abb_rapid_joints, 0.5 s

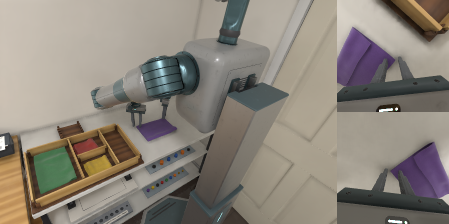R joints 74 29 -124 81 86 -46 11, 578 -218 16, -5 6 -100, -70 71 8, 37. L joints 56 11 -91 68 65 -70 15, 586 16 10, -6 -5 -100, 70 71 -8, 37. Torso joints 927. Base. Camera -319 550 855, 62 -56 -56, -60 -79 12
T_ROB_R: MoveAbsJ [74.3,29.4,-124.1,80.9,85.5,-45.8,11.4], vmax, fine, tool0;
T_ROB_R: g_MoveTo 37.2;
T_ROB_L: MoveAbsJ [55.9,11.4,-90.8,68.0,65.1,-70.5,15.3], vmax, fine, tool0;
T_ROB_L: g_MoveTo 37.3;
Set_torso [927.3];
Set_base [0.0,0.0,0.0];

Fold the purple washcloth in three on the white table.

T_ROB_R: MoveAbsJ [72.7,28.0,-124.8,78.0,86.2,-44.5,10.2], vmax, fine, tool0;
T_ROB_R: g_MoveTo 34.2;
T_ROB_L: MoveAbsJ [54.6,10.5,-90.7,64.8,65.0,-68.5,13.3], vmax, fine, tool0;
T_ROB_L: g_MoveTo 34.9;
Set_torso [930.3];
